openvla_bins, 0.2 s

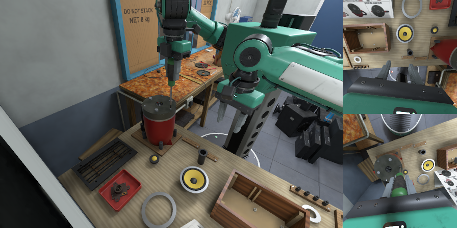R 3 -141 563, -3 79 61, 71 45 -55, 29. L 175 28 475, -4 79 61, -63 -49 60, 50. Base. Camera 602, 4 -79 -61

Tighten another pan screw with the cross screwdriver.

127 128 128 132 63 79 0 128 128 128 128 128 128 116 128 128 128
